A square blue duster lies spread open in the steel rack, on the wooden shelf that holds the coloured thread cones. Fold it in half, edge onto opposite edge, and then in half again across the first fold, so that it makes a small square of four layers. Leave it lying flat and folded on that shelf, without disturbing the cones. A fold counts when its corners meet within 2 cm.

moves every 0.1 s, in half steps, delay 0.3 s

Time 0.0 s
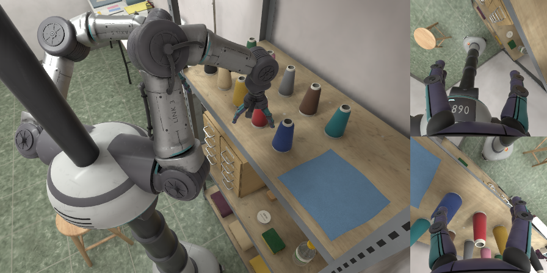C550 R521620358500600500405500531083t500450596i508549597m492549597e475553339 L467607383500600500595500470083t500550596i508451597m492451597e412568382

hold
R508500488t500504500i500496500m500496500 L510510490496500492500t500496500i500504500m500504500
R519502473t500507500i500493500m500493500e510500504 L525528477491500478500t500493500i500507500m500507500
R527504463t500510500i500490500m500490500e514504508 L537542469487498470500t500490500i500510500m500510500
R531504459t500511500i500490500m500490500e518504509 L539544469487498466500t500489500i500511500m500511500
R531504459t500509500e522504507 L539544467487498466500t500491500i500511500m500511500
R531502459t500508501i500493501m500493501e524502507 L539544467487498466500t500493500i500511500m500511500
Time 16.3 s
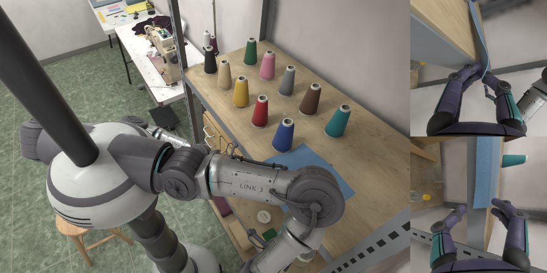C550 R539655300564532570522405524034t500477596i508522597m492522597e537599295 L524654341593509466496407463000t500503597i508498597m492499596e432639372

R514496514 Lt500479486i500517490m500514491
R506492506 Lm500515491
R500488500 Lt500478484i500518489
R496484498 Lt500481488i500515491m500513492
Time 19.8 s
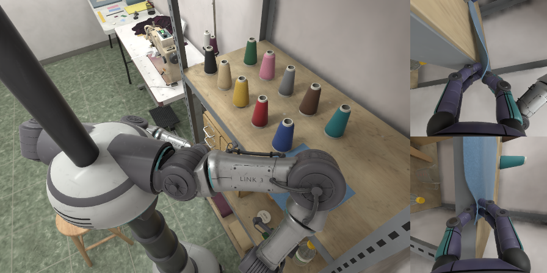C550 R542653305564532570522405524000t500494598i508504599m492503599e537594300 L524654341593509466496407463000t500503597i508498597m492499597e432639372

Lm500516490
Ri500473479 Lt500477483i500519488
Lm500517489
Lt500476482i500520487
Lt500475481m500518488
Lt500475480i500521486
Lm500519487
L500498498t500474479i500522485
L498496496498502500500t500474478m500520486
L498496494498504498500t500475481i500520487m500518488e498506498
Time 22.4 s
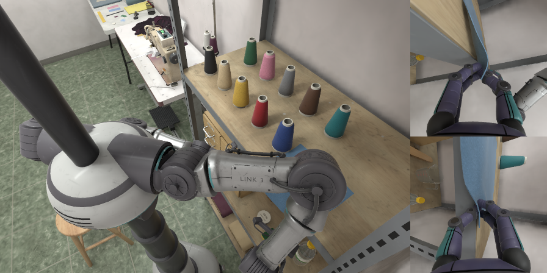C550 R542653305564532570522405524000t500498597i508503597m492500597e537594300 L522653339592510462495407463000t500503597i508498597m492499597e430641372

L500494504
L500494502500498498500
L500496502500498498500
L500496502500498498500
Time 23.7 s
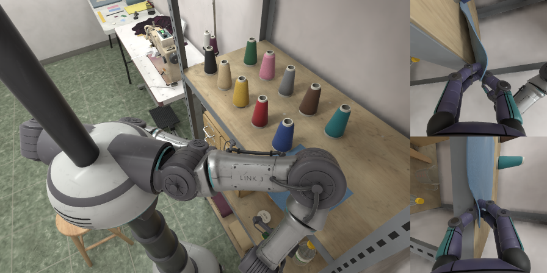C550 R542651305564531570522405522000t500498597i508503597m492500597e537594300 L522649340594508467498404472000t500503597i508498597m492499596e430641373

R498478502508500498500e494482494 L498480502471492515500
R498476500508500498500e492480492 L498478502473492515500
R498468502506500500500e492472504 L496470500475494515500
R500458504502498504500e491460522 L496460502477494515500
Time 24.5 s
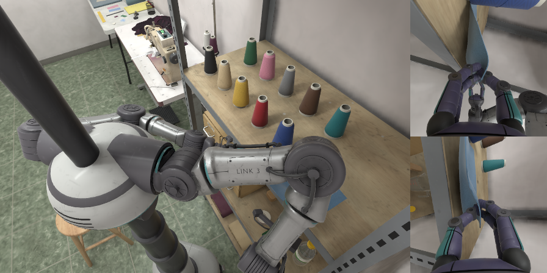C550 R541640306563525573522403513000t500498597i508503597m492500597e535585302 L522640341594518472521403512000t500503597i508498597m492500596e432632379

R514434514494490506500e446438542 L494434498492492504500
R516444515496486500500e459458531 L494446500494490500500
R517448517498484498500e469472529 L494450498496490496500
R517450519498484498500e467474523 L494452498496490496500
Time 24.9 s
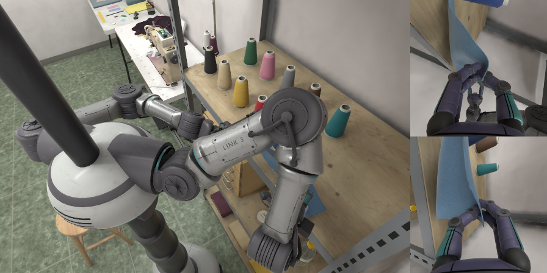C550 R543624308558535574530407520000t500499596i508503597m492500597e526568314 L521624342593525474530407520000t500503597i508498597m492500596e434617383

R517452521498484498500e461472515 L494452500496490496500
R515456521496486498500e466478513 L492456498496492496500
R510472512498492498500 L494472498496494496500
R504490504
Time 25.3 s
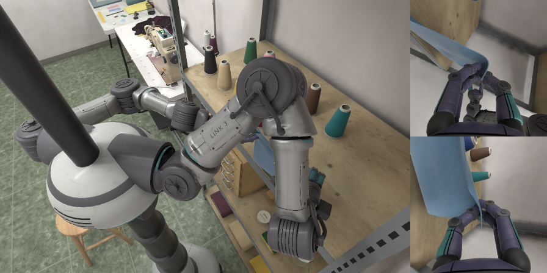C550 R547611313549536579527407526000t500499596i508503597m492500597e516559321 L520611342596522481527407526000t500503597i508498597m492500596e435612383

hold
hold
hold
hold
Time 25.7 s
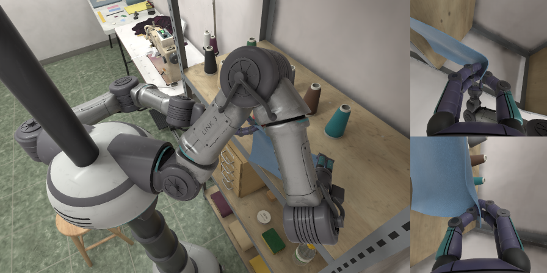C550 R549606315545537581525407528000t500499596i508503597m492500597e513558322 L519607342597520484524407529000t500503597i508498597m492500596e435611383

hold
hold
hold
hold
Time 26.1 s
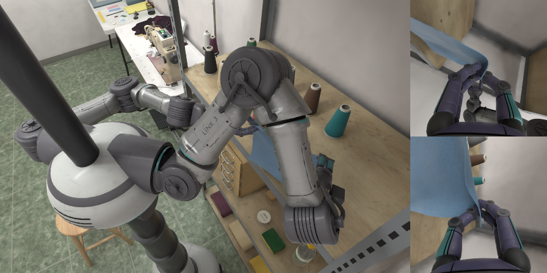C550 R549606315545537581525407528000t500499596i508503597m492500597e513558322 L519607342597520484524407529000t500503597i508498597m492500596e435611383

hold
hold
hold
hold
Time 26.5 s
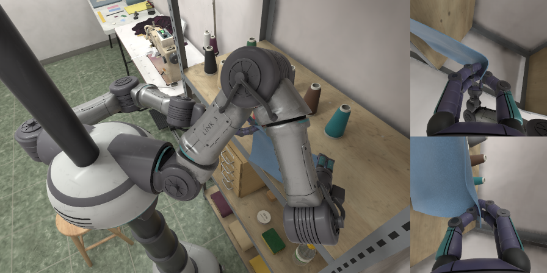C550 R549606315545537581525407528000t500499596i508503597m492500597e513558322 L519607342597520484524407529000t500503597i508498597m492500596e435611383

hold
hold
hold
hold
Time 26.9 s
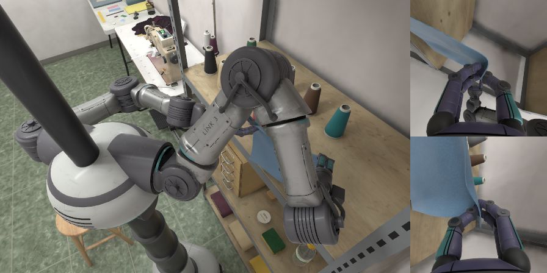C550 R549606315545537581525407528000t500499596i508503597m492500597e513558322 L519607342597520484524407529000t500503597i508498597m492500596e435611383

hold
hold
hold
hold
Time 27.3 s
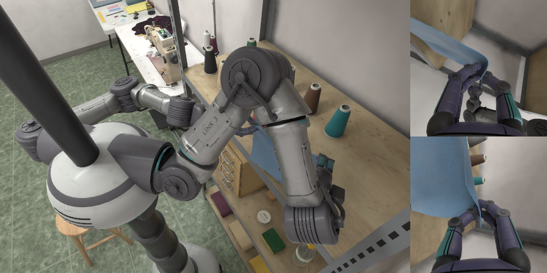C550 R549606315545537581525407528000t500499596i508503597m492500597e513558322 L519607342597520484524407529000t500503597i508498597m492500596e435611383

hold
hold
R504512504 L504512504
R508524510500498498500 L508524510502500500500
R513530516502498496500 L513532516504500498500
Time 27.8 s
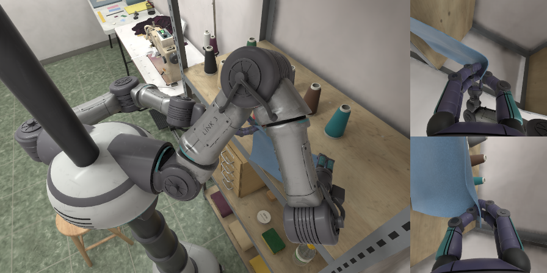C550 R549606315545537581525407528000t500499596i508503597m492500597e513558322 L519607342597520484524407529000t500503597i508498597m492500596e435611383

R517532521504500496500 L517532521504500496500
R515538519504500496500 L515538519504500496500
R512544514504500496500 L512544514504500496500
R510550508504500496500 L510550510504500496500
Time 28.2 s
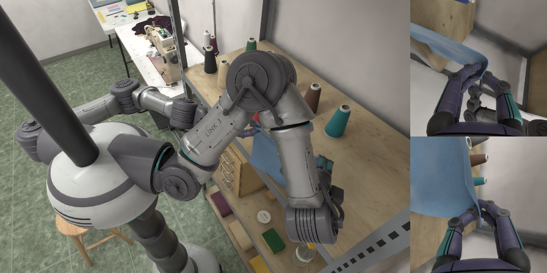C550 R551610317545535582523407528000t500499596i508503597m492500597e516559321 L520611344597519484523407528000t500503597i508498597m492500597e435613383

R506552506504500496500 L508552508504500496500
R502552504504500494500 L504552504506500496500
R500550502506500494500 L500548502506500494500
R500530500 L498530500504500496500
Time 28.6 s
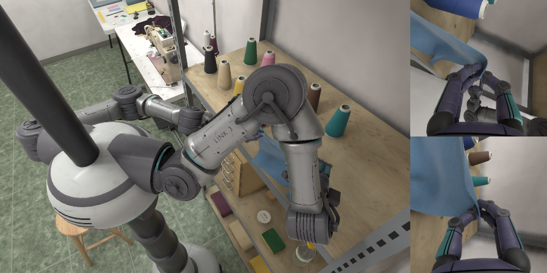C550 R554620320546531583521405524000t500499596i508503597m492500597e521564318 L523620347597517484521405525000t500503597i508498597m492500597e434620382

R500510498 L498512500
hold
R498500500
hold
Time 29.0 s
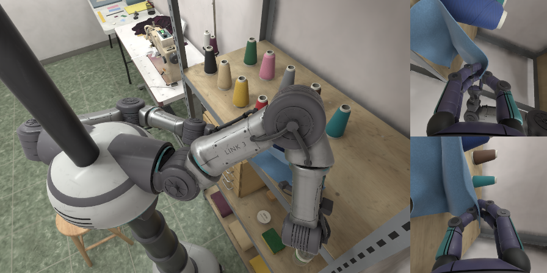C550 R554629321547527584518404521000t500499596i508503597m492500597e528570313 L524629347598515485518404521000t500503597i508498597m492500597e433628380

hold
hold
hold
hold
hold
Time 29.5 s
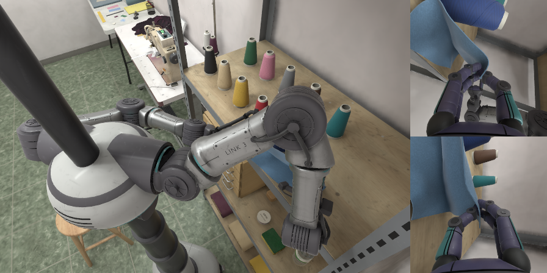C550 R554629321547527584518404521000t500499596i508503597m492500597e528570313 L524630347598515485518404521000t500503597i508498597m492500597e433628380

R498514498502504500500 L504514504
R498530498502506502500 L510530508502502502500
R496536496500506502500 L510536508502504504500
R496536496500504502500 L506536506
R494534496498502504500e516528493 L500534502498500504500
R494530496496500504500e516528507 L496532498498500506500
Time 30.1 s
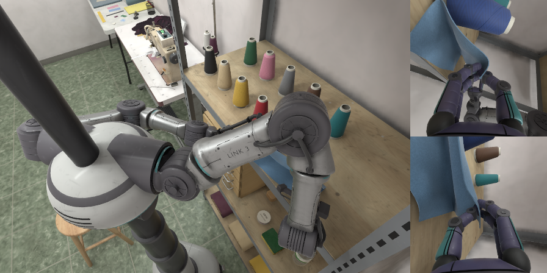C550 R554634320549527583519404520000t500499596i508503597m492500597e529572311 L525634349597516484519404520000t500503597i508498597m492500597e433629379

R496518498e512520508 L496520498498500504500
hold
L500500500
hold
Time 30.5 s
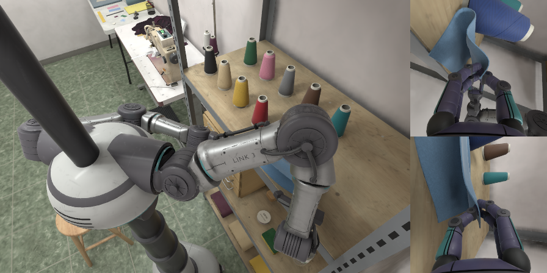C550 R553640320549530582522405522000t500499596i508503597m492500597e533578310 L525641349597519483522405521000t500503597i508498597m492500597e433632378

hold
R500500500
hold
R500494500 L498492500
R500464498500496502500 L496464496498498500500
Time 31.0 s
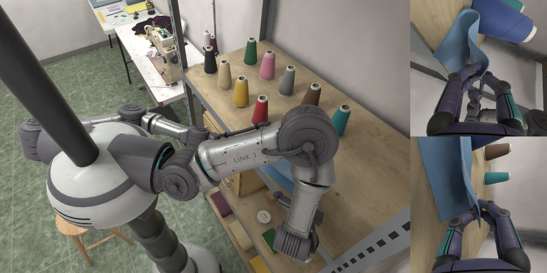C550 R553641320549530582522405522000t500499596i508503597m492500597e533579311 L525641349597519483522405522000t500503597i508498597m492500597e433632378

R500434498498492504500 L492434492496494502500
R498418500496490504500 L488420488496492502500
R496420498496490502500 L485422483498492502500
R494430494500490500500 L483430479498494500500
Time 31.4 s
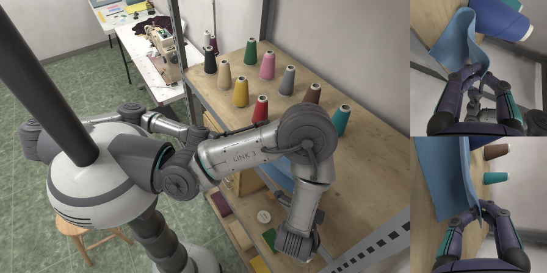C550 R553638319548530582522405522000t500499596i508503597m492500597e532577312 L525638348597519483522405522000t500503597i508498597m492500597e433630378

R492440490502492498500 L481440477500494498500
R490446490502492498500e470470495 L479446477500494496500
R488448490502490498500e467466485 L477448477500494496500
R486448488502490498500e470470487 L475448475500492496500e508464500
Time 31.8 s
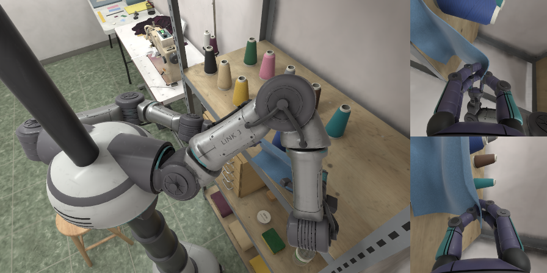C550 R552622319541533585522406526000t500499596i508503597m492500597e525567320 L522622345597519488522406526000t500503597i508498597m492500597e435622381

R486454488502492498500e476480495 L477452475502492496500e508436504
R492472492500494498500 L486470486e506448502
R496488498 Le502478500
L498498500
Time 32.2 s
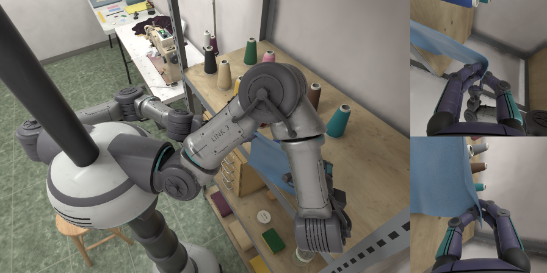C550 R550610317536531588519405526000t500499596i508503597m492500597e519561318 L517611340598517493518405526000t500503597i508498597m492500597e436617381

hold
L500500500
hold
R500500500
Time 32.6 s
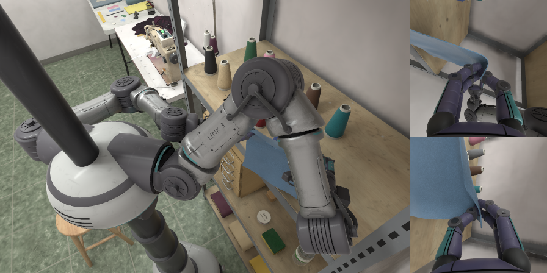C550 R549607316534531589517405526000t500499596i508503597m492500597e517559318 L516607339599516495517405526000t500503597i508498597m492500597e437610381

hold
hold
hold
hold
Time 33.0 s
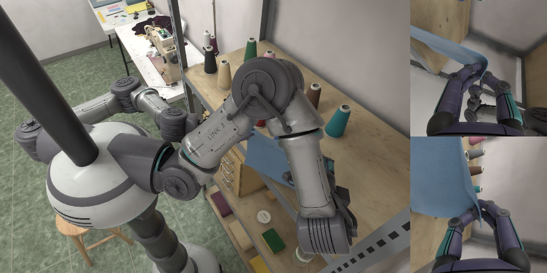C550 R549607316534530589517405526000t500499596i508503597m492500597e517559318 L516607339599516495517405526000t500503597i508498597m492500597e437610381

hold
hold
hold
hold
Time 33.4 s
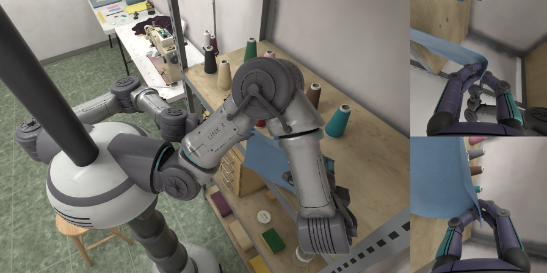C550 R549607316534531589517405526000t500499596i508503597m492500597e517559318 L516607339599516495517405526000t500503597i508498597m492500597e437610381

hold
hold
hold
hold
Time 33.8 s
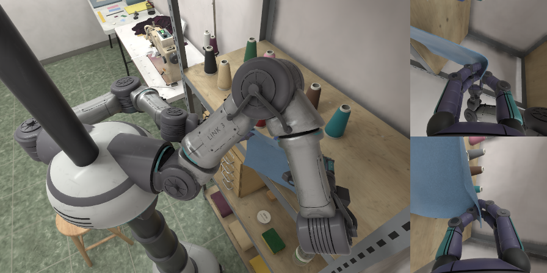C550 R549607316534530589517405526000t500499596i508503597m492500597e517559318 L516607339599516495517405526000t500503597i508498597m492500597e437610381

hold
hold
hold
R504512504 L502512504
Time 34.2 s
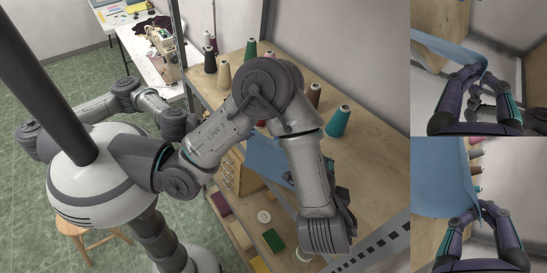C550 R549607316534530589517405526000t500499596i508503597m492500597e517559318 L516607339599516495517405526000t500503597i508498597m492500597e437610381

R506524510 L506524510
R511528516 L511528516
R513530520 L513530520
R513536520 L511538520
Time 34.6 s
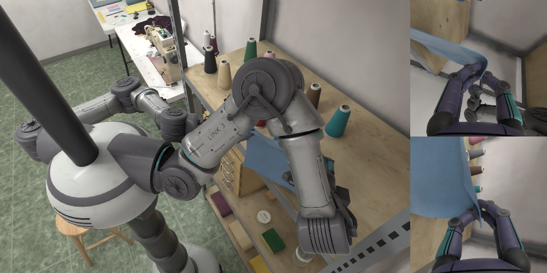C550 R549608316534531589517405526000t500499596i508503597m492500597e518560318 L516608339599516495517405526000t500503597i508498597m492500597e437611381

R509546516 L509544516
R506552510 L508550510
R504552506500500498500 L506552506
R504554504502500498500 L504554504502500498500
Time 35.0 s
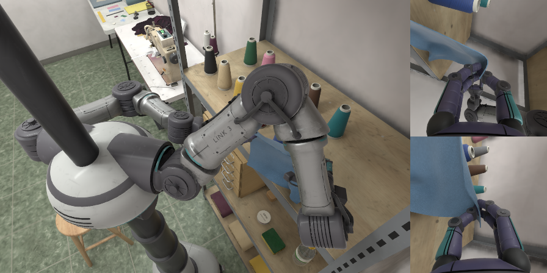C550 R552616320534530589517405526000t500499596i508503597m492500597e522564318 L519616343599516495517405526000t500503597i508498597m492500597e435617382

R502554504504500498500 L502554504504500498500
R502554504 L500554504504500498500
R502550502502500498500 L500550502
R500532500 L500532502502500498500
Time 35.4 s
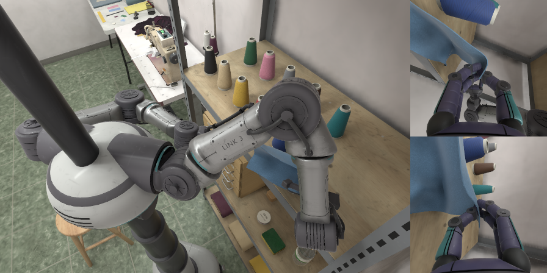C550 R553626322534529589517405525000t500499596i508502597m492500597e527569315 L520626344599516495516405525000t500503597i508498597m492500597e434623381

L500512500
hold
R498498500500500498500
R500498500
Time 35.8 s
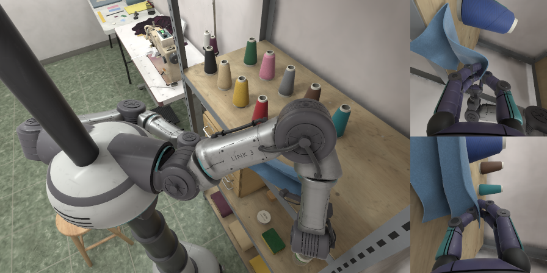C550 R553636322535527590516404523000t500499596i508502597m492500597e532576310 L520636345599515495515404523000t500503597i508498597m492500597e432630379

hold
hold
hold
hold
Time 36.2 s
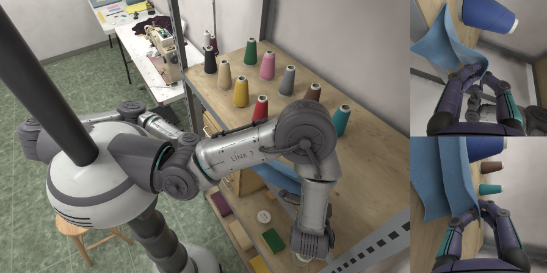C550 R553636322535527590515404523000t500499596i508502597m492500597e532576310 L520636345599514495515404523000t500503597i508498597m492500597e432630379

hold
R496514500498506502500 L502514504498504502500
R494528498496510504500 L502528508496510506500
R494532498494510506500 L502532510494510506500
R496530498494510506500 L502530508494508506500
R496526498494508506500e508516508 L502526506494506506500
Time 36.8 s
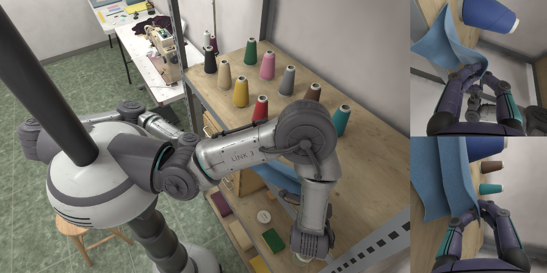C550 R553637322536528589516404524000t500499596i508502597m492500597e532576310 L520637345599515494516404523000t500503597i508498597m492500597e432630379

R496522498494504506500e508516514 L500522502494504506500
R496520498494504506500 L500520502494502506500
R496518500494504506500 L500516502496502506500
L498510500
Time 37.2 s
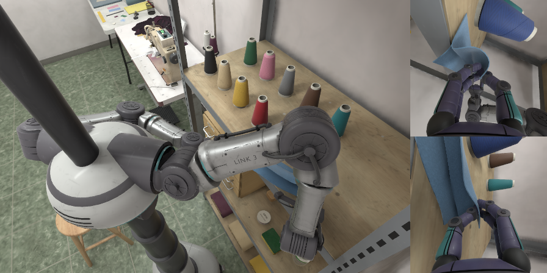C550 R552644322541534585522406527000t500499596i508503597m492500597e534580311 L521645347597519487522406527000t500503597i508498597m492501596e431632380

hold
R500500500 L500500500498500500500
hold
hold
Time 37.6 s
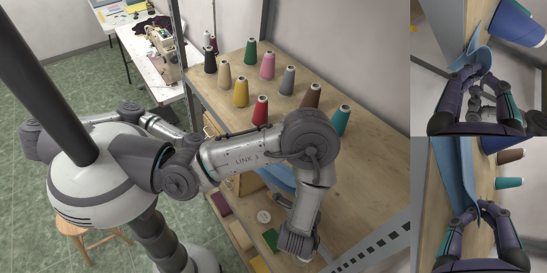C550 R552647322542538583525408529000t500499596i508503597m492500597e534581311 L521647347596522485525408529000t500503597i508498597m492501596e431632380

hold
R504474504502500498500 L502474504502500498500
R508450508504500496500 L508450510504500496500
R510440512506500496500 L510440512506500496500
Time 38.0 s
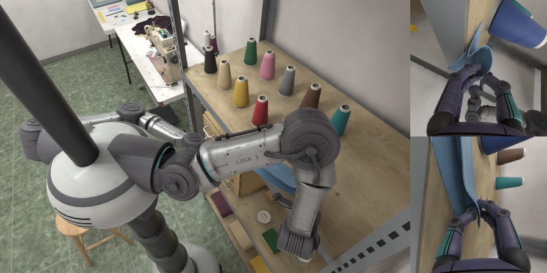C550 R552647322542538583525408529000t500499596i508503597m492500597e534581311 L521648347596522485525408530000t500503597i508498597m492501596e431632379

R510440514506500496500 L512440514506500496500
R513444516504500496500 L513442516504500496500
R517448519504500496500 L517448519504500496500
R519458523504500496500 L519458523504500496500
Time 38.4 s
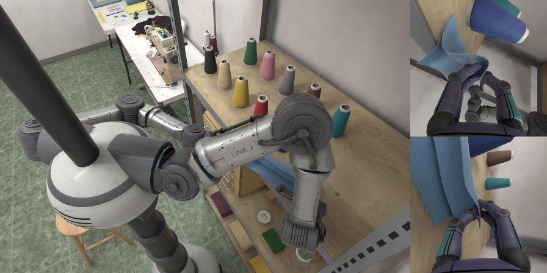C550 R554637324542534584523406526000t500499596i508503597m492500597e531576314 L523638349597520486523407527000t500503597i508498597m492501596e432626382

R519474525 L519474525504500496500
R515502519502500498500 L515502521
R512524512 L512524512
R506536504 L506536504
